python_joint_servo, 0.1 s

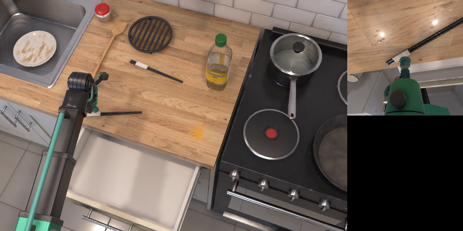R joints -56 93 157 121 0 -93 9, 477 626 38, 0 0 -100, 73 -69 0, 40. Torso joints 605. Camera 542 -86 1280, 13 41 -90, 91 -42 -6
arm.servo_j([-0.972, 1.619, 0.157, 0.121, 0.000, -1.618, 0.160])
arm.gripper.move(0.040)
torso.move(0.605)

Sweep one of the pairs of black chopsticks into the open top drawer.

arm.servo_j([-0.971, 1.589, 0.156, 0.120, 0.000, -1.589, 0.158])
